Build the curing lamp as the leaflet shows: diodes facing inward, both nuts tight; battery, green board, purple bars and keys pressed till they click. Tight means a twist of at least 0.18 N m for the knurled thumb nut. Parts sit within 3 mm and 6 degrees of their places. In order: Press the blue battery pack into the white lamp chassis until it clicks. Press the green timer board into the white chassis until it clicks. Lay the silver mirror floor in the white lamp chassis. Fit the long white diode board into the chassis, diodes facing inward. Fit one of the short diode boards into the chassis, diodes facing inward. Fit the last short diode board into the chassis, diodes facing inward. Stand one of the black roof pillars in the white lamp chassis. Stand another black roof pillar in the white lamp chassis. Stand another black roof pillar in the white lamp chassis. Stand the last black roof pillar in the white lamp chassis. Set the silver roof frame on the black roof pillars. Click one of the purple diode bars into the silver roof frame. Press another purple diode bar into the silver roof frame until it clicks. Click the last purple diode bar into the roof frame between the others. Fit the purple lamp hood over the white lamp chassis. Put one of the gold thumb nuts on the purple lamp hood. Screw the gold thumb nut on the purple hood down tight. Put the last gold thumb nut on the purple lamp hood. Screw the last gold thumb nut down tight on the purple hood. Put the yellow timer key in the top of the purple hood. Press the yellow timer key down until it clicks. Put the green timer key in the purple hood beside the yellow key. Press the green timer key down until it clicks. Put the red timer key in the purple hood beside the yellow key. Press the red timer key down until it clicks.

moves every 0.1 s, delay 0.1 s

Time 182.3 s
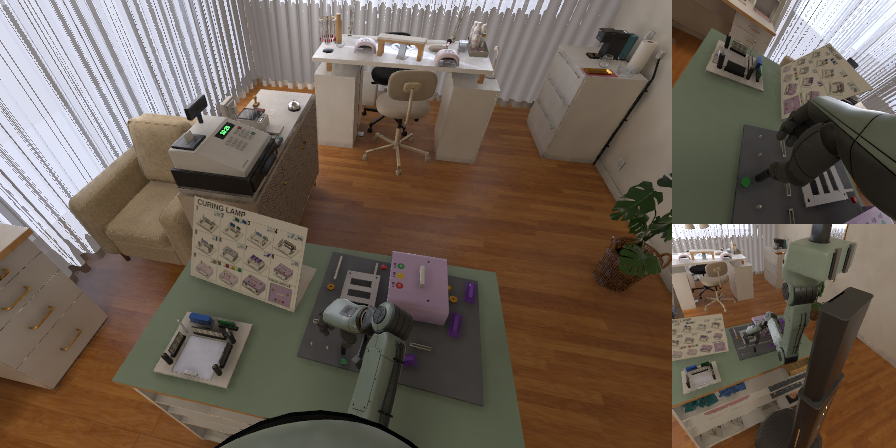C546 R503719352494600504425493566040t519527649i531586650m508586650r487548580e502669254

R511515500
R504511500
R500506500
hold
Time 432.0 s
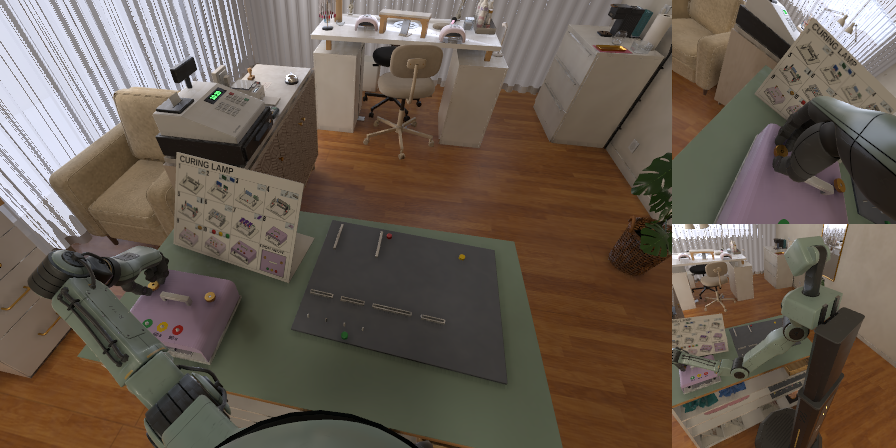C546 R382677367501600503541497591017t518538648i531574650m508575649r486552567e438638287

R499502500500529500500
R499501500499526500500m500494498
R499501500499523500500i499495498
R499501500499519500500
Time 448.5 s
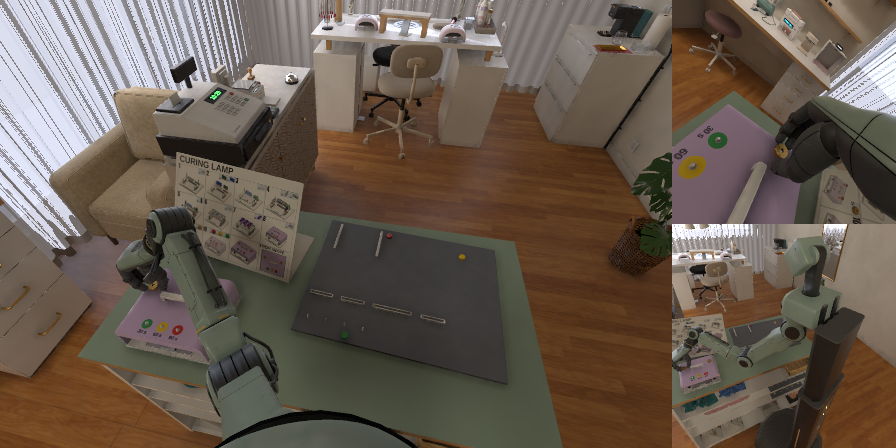C546 R382678368497600501400497503026t519534649i531578650m508579650r486549579e459641303

R500500501499471500500
R500500501499473500500
R500500501499475500500t500499500
R500500501499479500500
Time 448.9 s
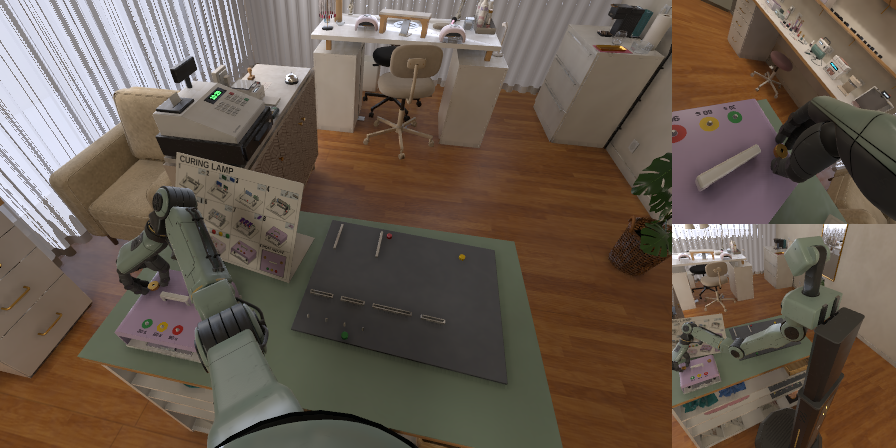C546 R382678368497600500409497459026t520534649i531578650m508579650r486549579e454627314

R500500500499481500500
R501500500499486500500
Rt499499499
R500500500
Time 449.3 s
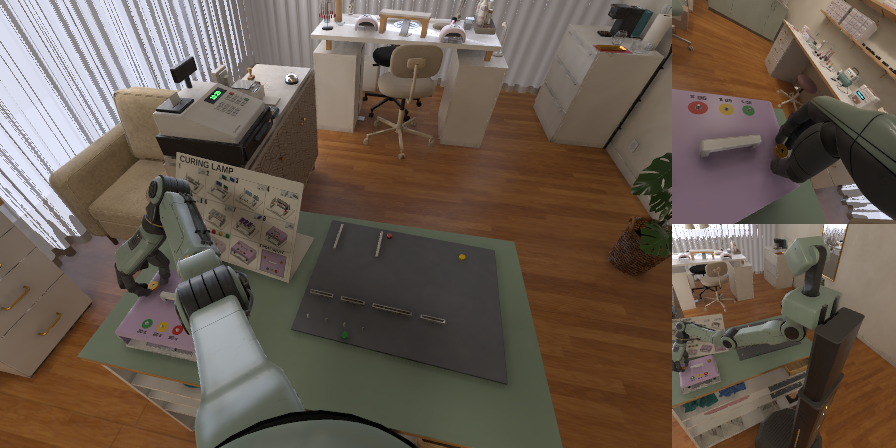C546 R382678368497600498422496438026t520534649i531578650m508579650r486549579e450615320

hold
Rt500498500
Rt500502501i500496500m500496500
R500499500500502500500t500503501
R500500500500506500500m500496500
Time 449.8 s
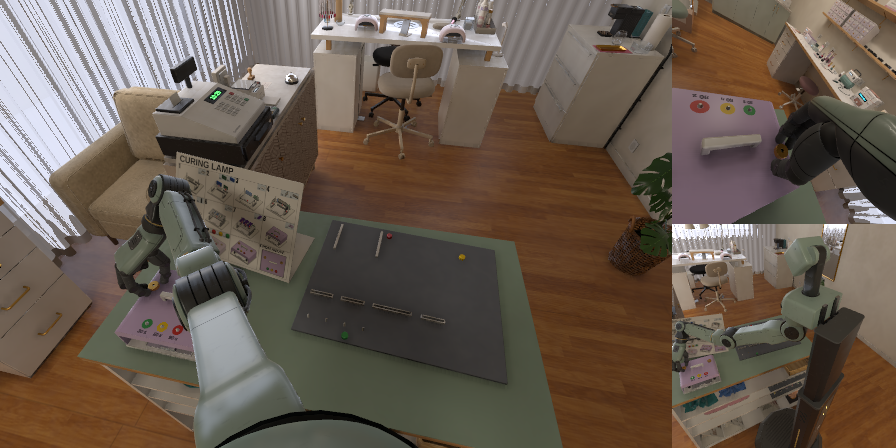C546 R382678368497600498421496439025t519533649i531577650m508577650r486549579e451616319

R501500500500512500500t500501500i500499500m500499500
R501500500500518500500t500505498i499497499m500498499r500500499
R501501499500523500500t501511497i499495498m500495498r500500496
R501500499500525500500t501513496i499493498m500494497
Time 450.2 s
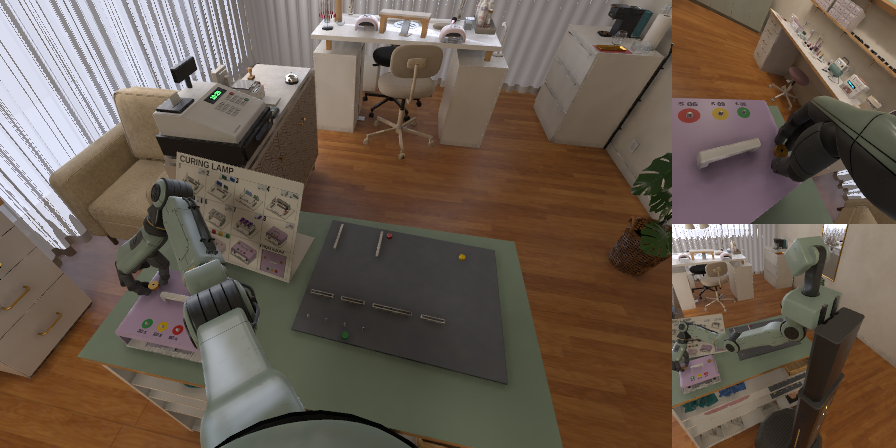C546 R382677368497600498410497457020t519537648i531575650m508575650r486549579e455629313

R501500500500527500500t502515496i499492498m499492497r500500496
R500500499500531500500t502515495i498491497r500500497
R500500499501535500500t502516496i498490497m499491497r500500497
R500500499501536500500t502515496m500492497r500501497
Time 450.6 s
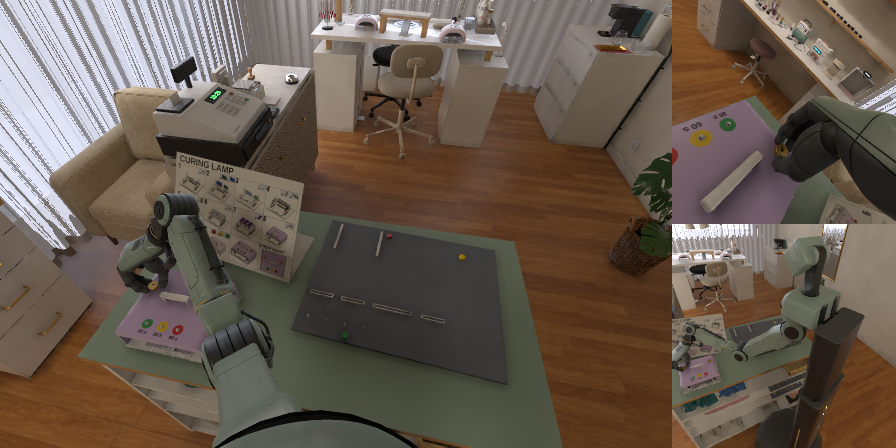C546 R383678368497600500400497501017t519539648i531574650m507574649r487549574e460643301

R500500499500535500500r500501497
R500500499500535500500t502513496i498492497m500493497r500501497
R500500499500535500500t502511497i499493498m500494498r500501497
R499500499501535500500t502510497i499494498m500495498r500501497
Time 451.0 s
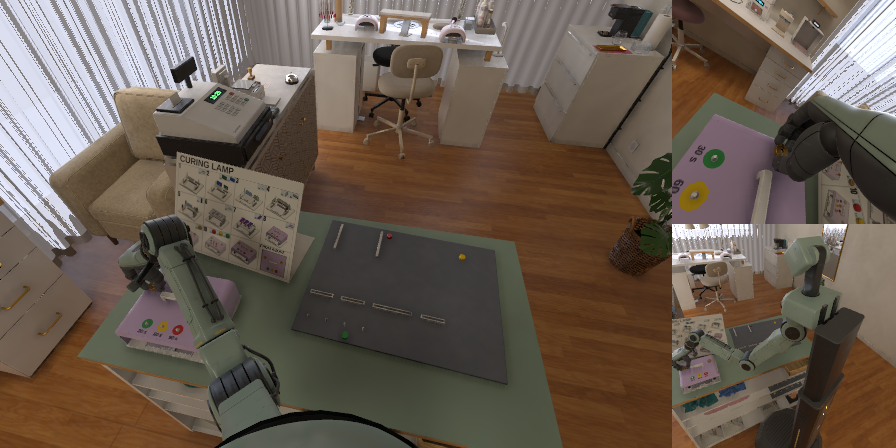C546 R383678367497600501415497553017t519538648i531574650m508574649r486550570e462651289

R499500499501535499500t501509497r500501498
R499500499500535499500t501509498r500501499
R499500499500535500500
R499500499500535500500t501510497
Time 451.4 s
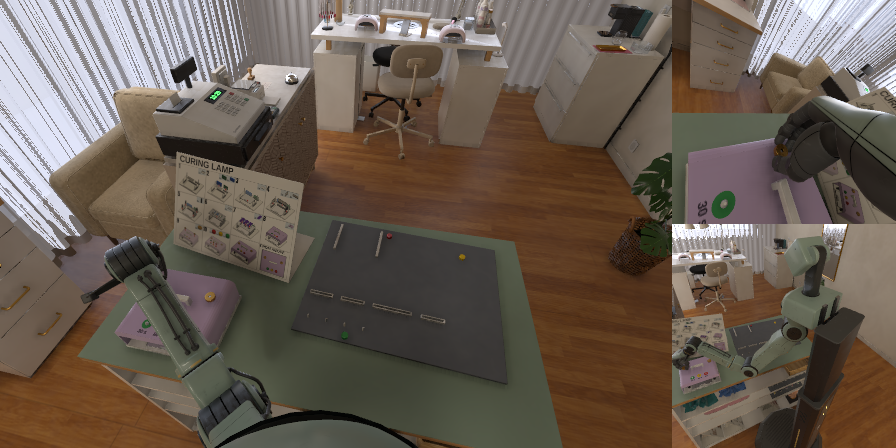C546 R382678367498600502454497589018t519538648i531574649m508574649r486551568e457652283

R499500499500536499500
R499500499500537499500
R499500500500537499500
R499500500500538499500t502511497i498493498
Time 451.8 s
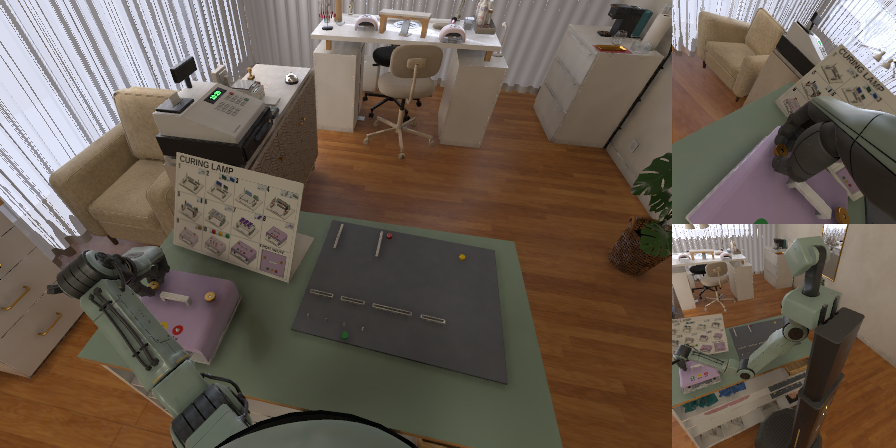C546 R382678367499600503508497600017t519538648i531574649m508574649r486551568e447646283

R499500500499538499500t502513497m500494498
R499500500499535499500
R499500500499531499500
R499500500499526499500
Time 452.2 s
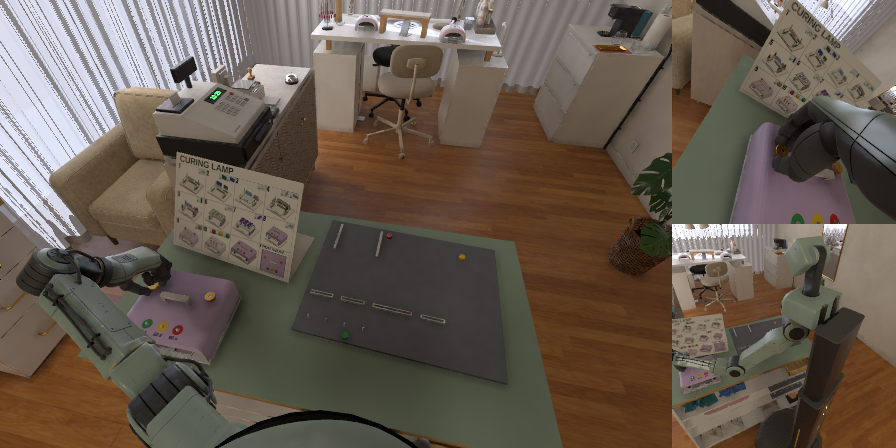C546 R382678367501600503559497581017t519538648i531574649m508574649r486551568e434633289

R499500499499516499500t502511497m500495498
R500500499t502510497i499494499
hold
Rt502509498i499494499m500495498
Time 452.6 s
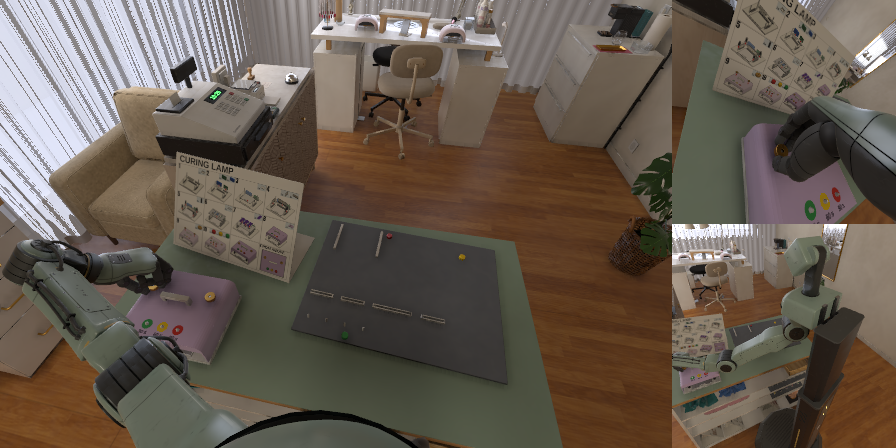C546 R382678367502600502574497567017t519538648i531574650m508574650r486551568e430626292

Rt501506499i499496499m500497499
R500500500500498500500t500502500i500498500m500499500
R500500500500495500500t499500500i500500499m500501500
R500500499500488500500t500500499i500501500
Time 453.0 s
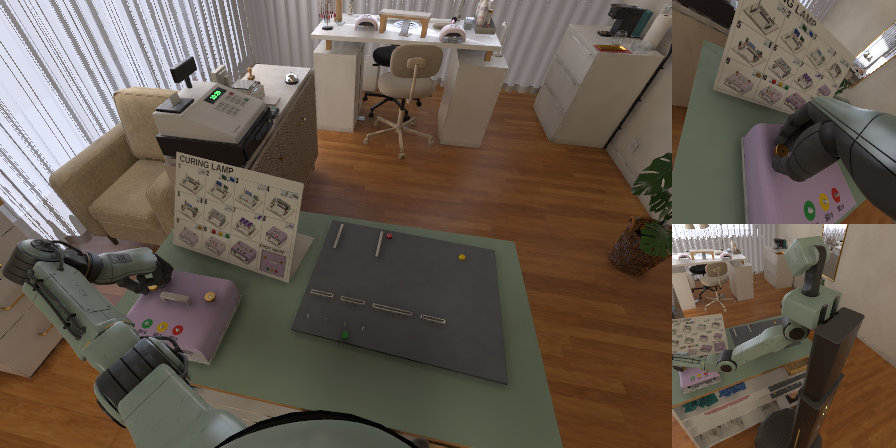C546 R382677367502600502572497569019t519537649i531574650m508575650r486551568e431628291

R500500499500480500500t500499500m500501500
R501500500500473500500t500499500i500501500m500501500
R501501500500467500500t500497500i500502499m500502499
R501501499500465501500t500499500
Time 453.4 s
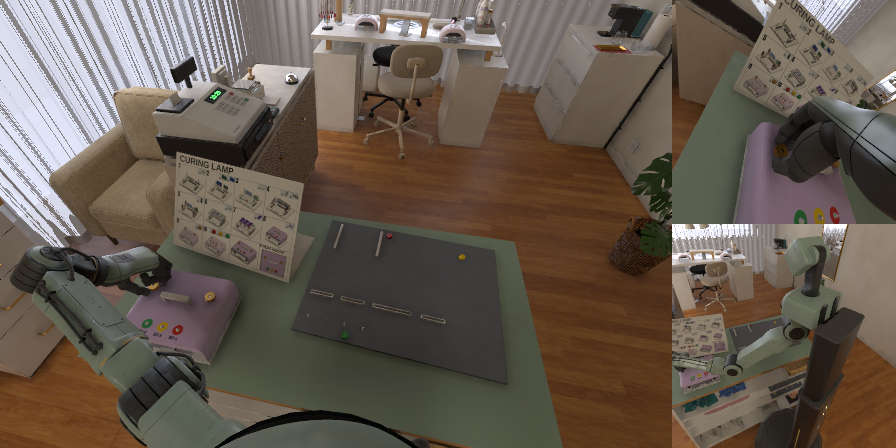C546 R382677367502600502545497589022t519536648i531576650m508576650r486551568e440640286

R502500500500464501500m500502500
R502500500500463500500
R501500501500463500500r500499501
R501500501500464501500t500499500r500498506
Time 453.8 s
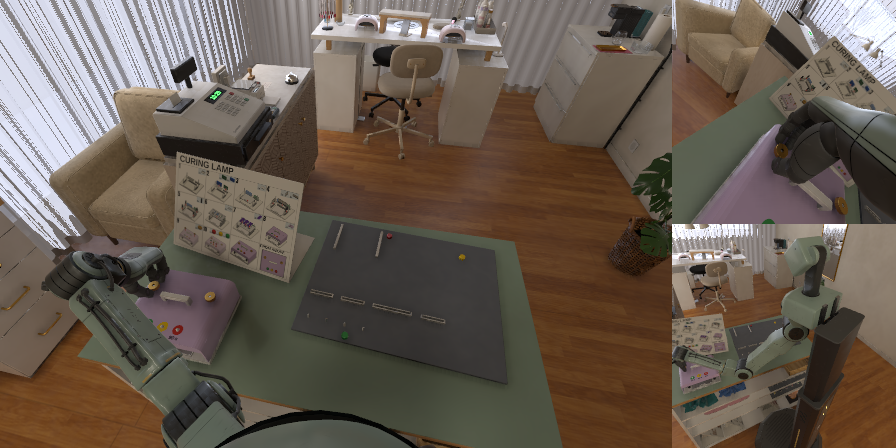C546 R382677367501600503490497599025t519535648i531578649m508579650r486551568e452650283

R502500501500465501500r500497508
R502501501500465501500r500498508
R501501501499466501500r500499506
R501501501499465501500r500500504
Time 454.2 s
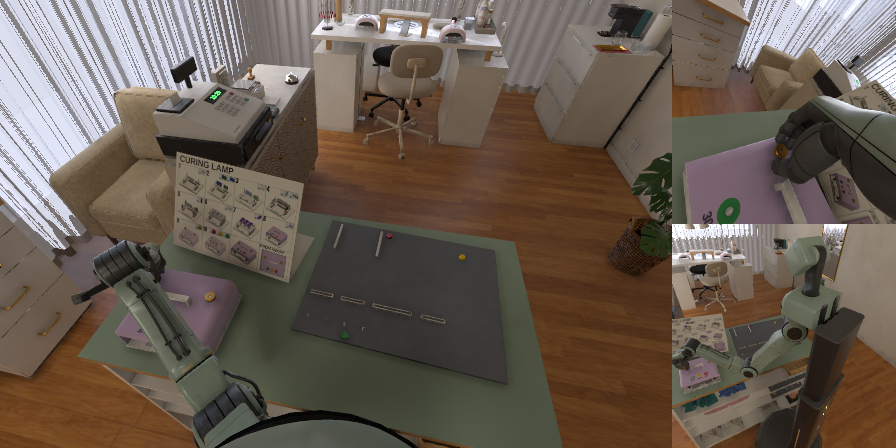C546 R382678367499600503440497580026t519534648i531578649m508579650r487548576e460652286

R501500501499465501500
R501500501499465501500
R501501502499465500500
R501501502499464500500
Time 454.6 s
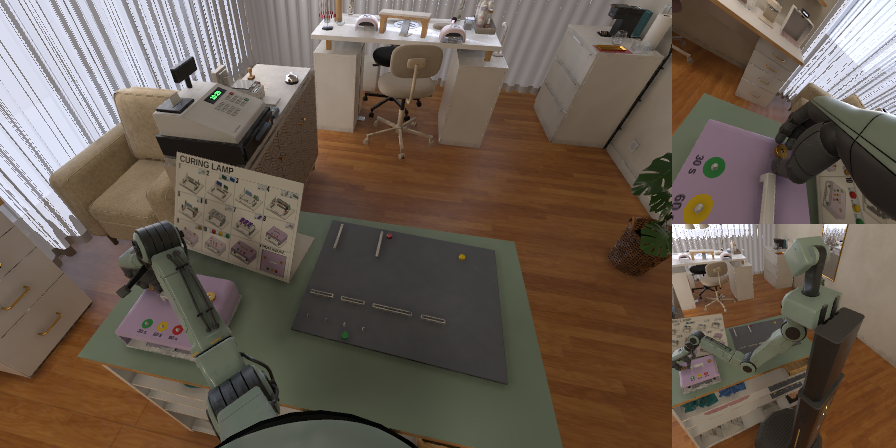C546 R382678367497600502407497538025t519534648i531578649m508579650r486548579e461648295

R501500502498463500500
R500500501498464500500
R500500501499468500500t500499501
R500500501499471500500r500500501
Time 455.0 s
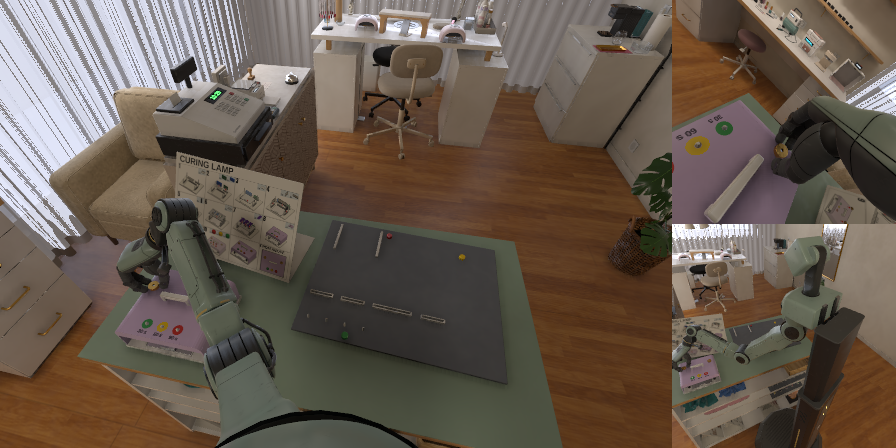C546 R382678368497600501401497484025t519534648i531578649m508579650r486548579e458636307

R501500501499473500500
R500500501499476500500
R500500501499479500500t500498500
R500500501499484499500
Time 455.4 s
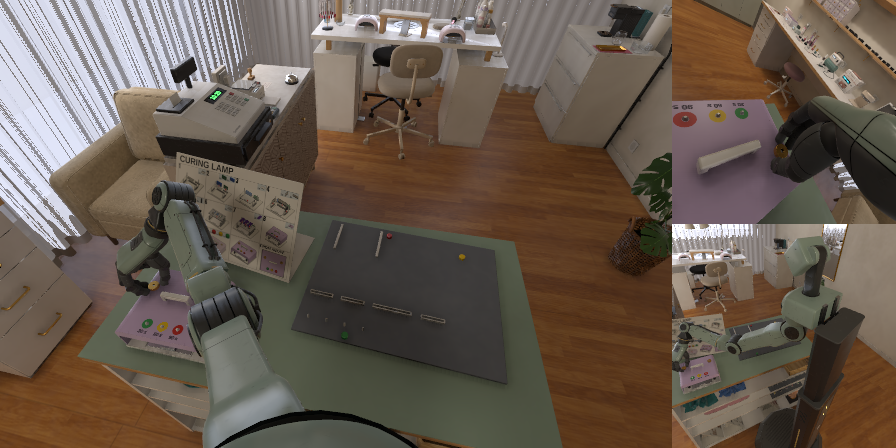C546 R382678368497600499415497447025t520534649i531578649m508579650r486548580e452620318

R500500500500492500500t499498500
hold
R501500500500500500500t499500500
hold
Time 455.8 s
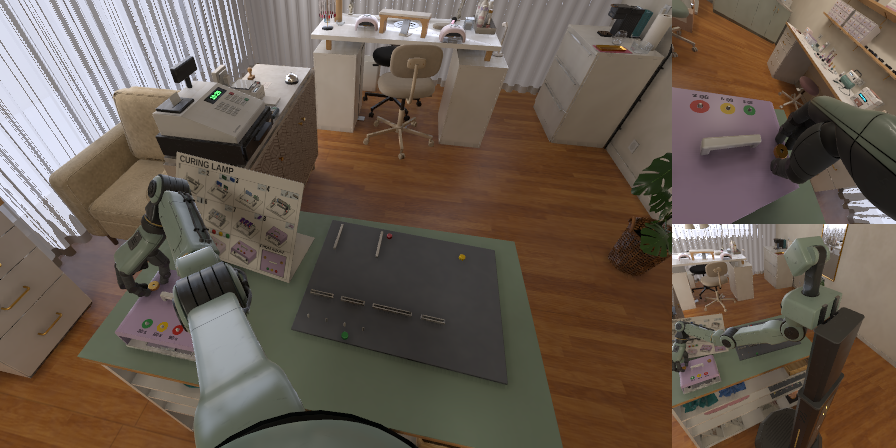C546 R382677368497600498422497438027t519533649i531578649m508579650r486548580e450616320

hold
R500500500500501500500t500503500i499499501m501497500
R500500500500503500500t500505500i499497501m501496500
R500500500500509500500i500496500m500496500
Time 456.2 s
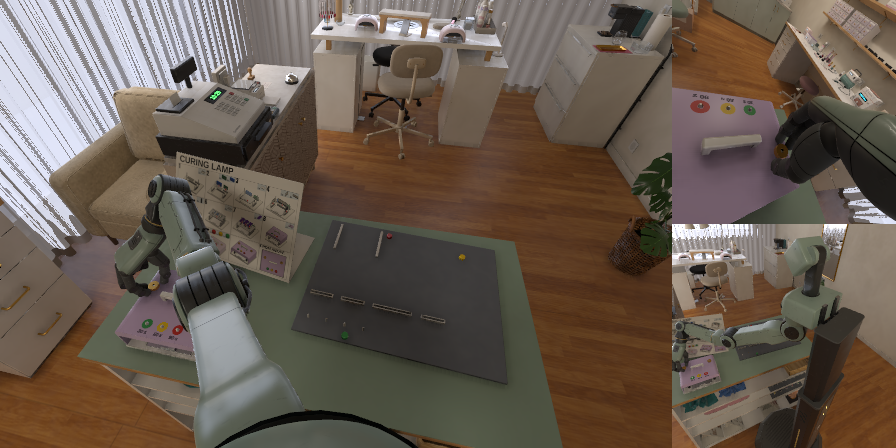C546 R382677368497600498421497439025t519534649i531578650m508577650r486548580e451617319

R501501500500515500500t501508498i500496499m500497499r500500499
R501500500500520500500t501512497i499495498m499495498r500500496
R501500499500524500500t502510497
R500500499500526500500t502511497i499494498m500493497r500500496
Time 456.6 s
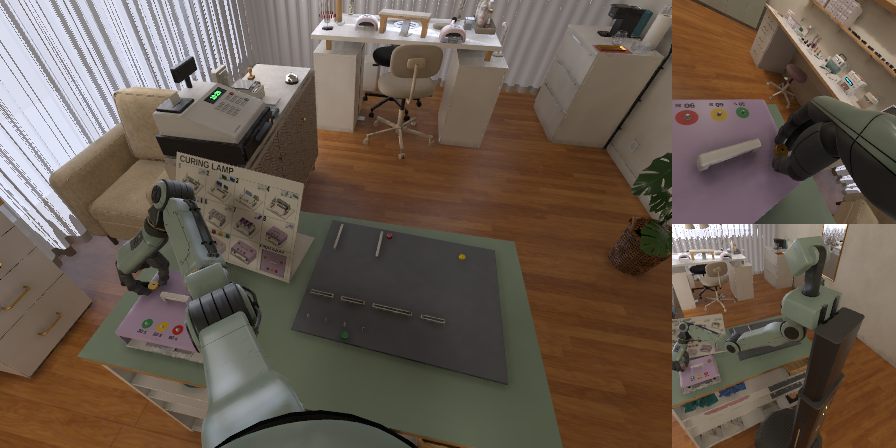C546 R383678368497600499408497461018t519539648i531576650m508575650r486548578e456631311

R500500499500529500500r500500497
R500500499500533500500i499493498r500500497
R500500499501536500500r500500497
R500500498501536500500i499494499m499494498r500501497
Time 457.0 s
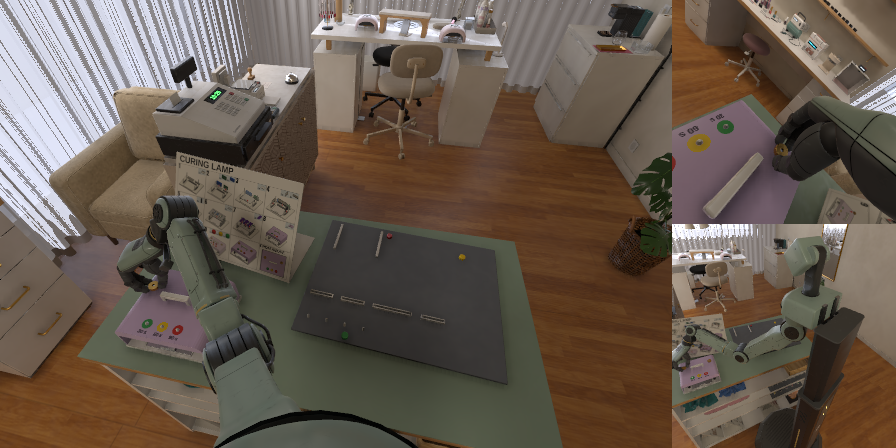C546 R383678368497600500400497507017t519539648i531575650m509575649r487548574e461644299

R500500499500535500500
R500500499500535500500r500501497
R499500499501535500500t501509497i499495498m500495498r500501497
R499500499501535500500t501508498
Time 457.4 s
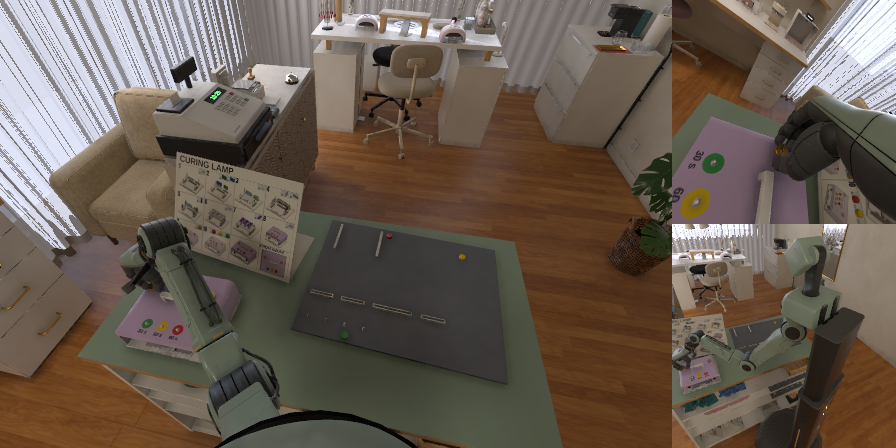C546 R383678367497600501419497558017t519539648i531575650m508575649r486550570e461651288

R499500499501535500500t501507498i499496499m500496499r500501498
R499500499500536499500t501509498r500502499
R499500499500536499500t501510498i499495499m500495499
R499500500500535499500m500495498
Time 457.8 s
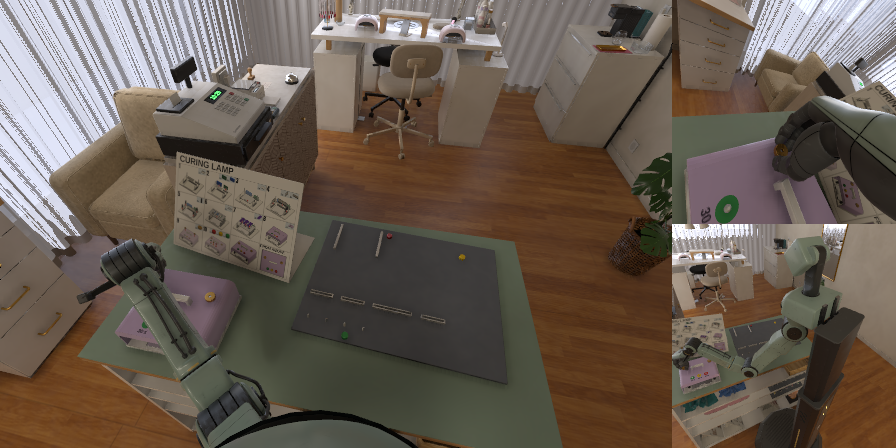C546 R382678367498600502460497592018t519538648i531575650m508575650r486551568e456652283

R499500500500536499500t501508498i499496499
R499501500500538499500t502506498i499497499m500497498
R498500500500538498500t501505499i500498499m500498499r500499500
R498500500500536498500t502504499i500499499r500499502
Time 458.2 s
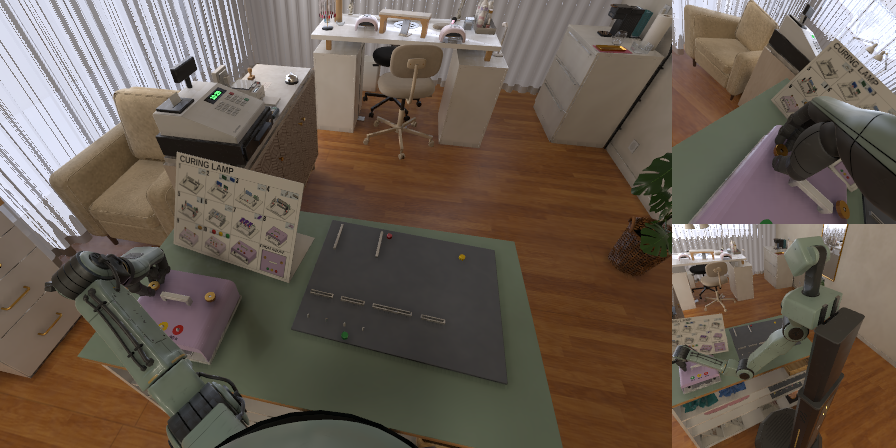C546 R382678367499600503516497599018t519538648i530575650m508575649r486552568e445645284

R499500500500534499500t502506499i500498499
R499500500499533499500t503508498i499497499m500496498
R499501500499529499500t503509497r500500499
R499501501499526499500i499496499m499495498
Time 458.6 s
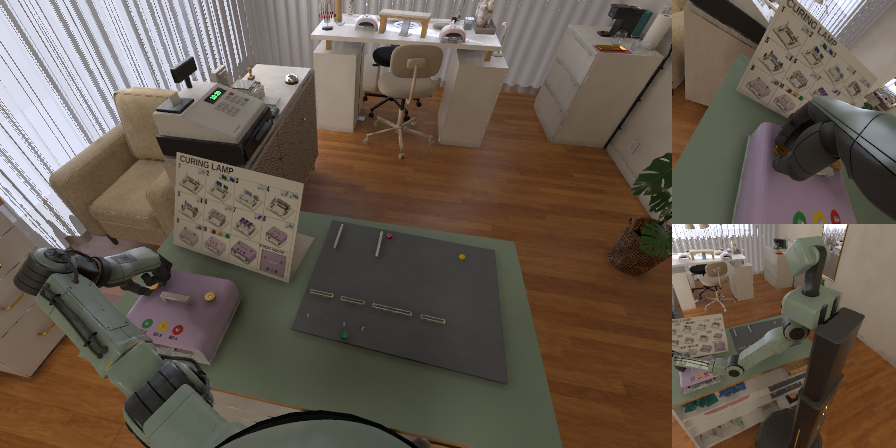C546 R382678367501600503562497578018t519538648i531575649m509575650r486551570e433631290

R500500500499520499500t503510497
R500500500499510499500t503514497i499494499m499493498
Rt503516496i499493498m500492497r500501499
hold
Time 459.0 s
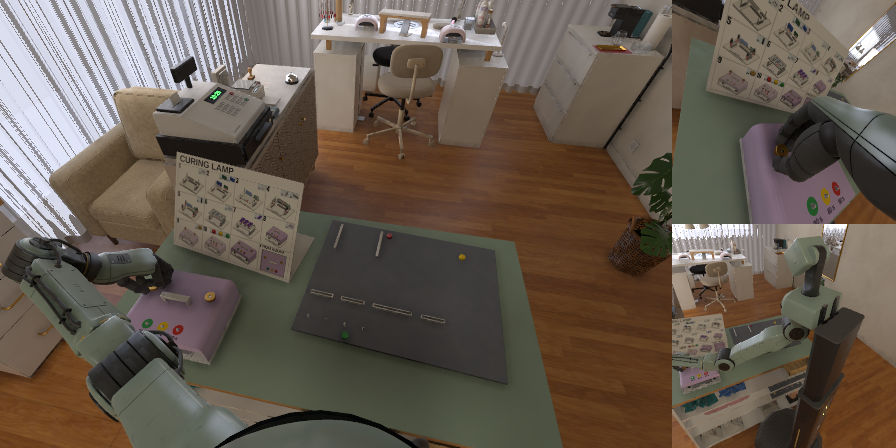C546 R382678367503600502579497561017t519539648i530575650m508575650r486551568e428623293

Rt503514496m500493497
R500500500500499500500t501508498i499496499m500496499
R500500500500498500500t500501500i500499500m500499500r500499500
R500500500500493500500t500499500i500501500m500501500
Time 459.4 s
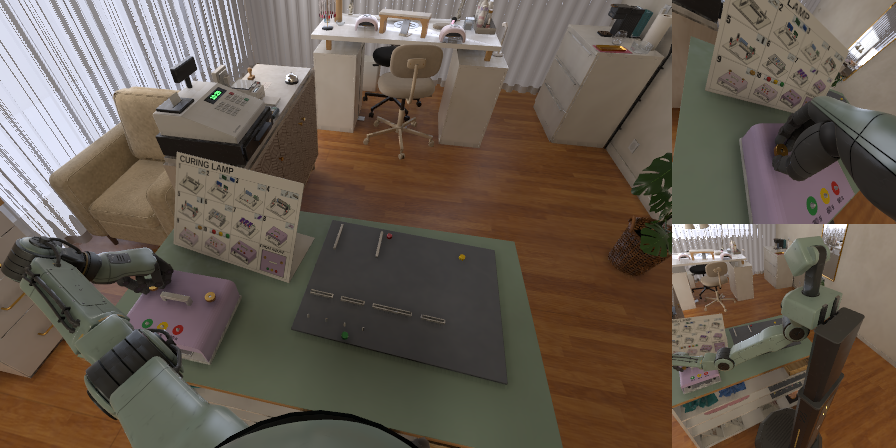C546 R382678367503600502578497562017t519539648i530575650m508575650r486552567e429624293

R501500500500485500500i500501500
R501500500500478500500t500499500i500501500m500501500
R501501499500473500500i500501500m500502500
R501501499500469500500t499498500i500503500m500503500
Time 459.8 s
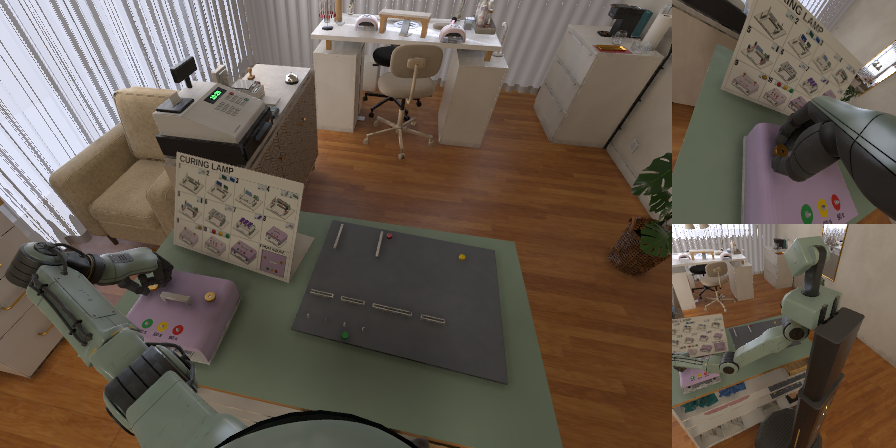C546 R382678367502600502559497580021t520536649i531577650m508576650r486551567e436635288

R501501500500466500500i500502500
R502501500500464501500
R502501500500462501500t500499499
R501501500500462500500
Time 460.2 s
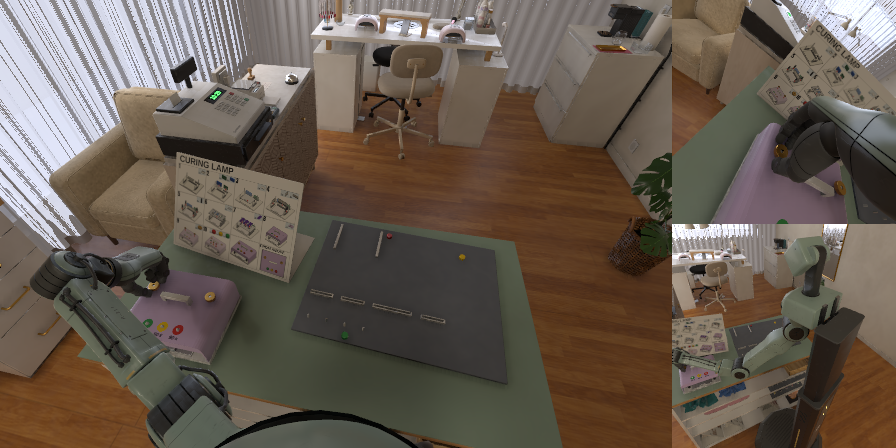C546 R382678367501600503510497599025t519535649i531579650m508579650r486551567e449648283

R501501500500464500500
R501500501500465501500t500499500r500499503
R501500501500464501500t500499501r500499506
R501500501499464501500r500499506
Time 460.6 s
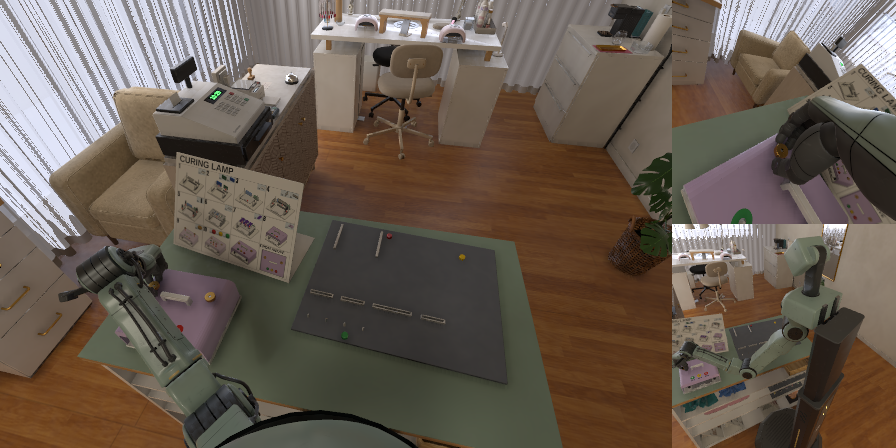C546 R382678367500600503456497590026t519534648i531579650m508579650r487550569e458652284

R502501501499465501500r500499507
R501501501499465501500r500499506
R501501501499465501500
R501501502499465501500t500499500
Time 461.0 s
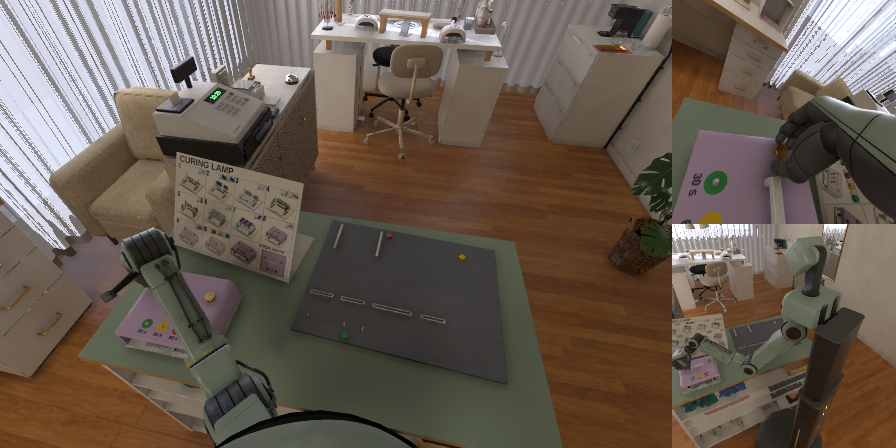C546 R382678367498600503416497554025t520534649i531579650m508579650r487549577e461650291

R501501502499464501500
R500501502499463500500
R500501501498463500500
R500500501498466500500
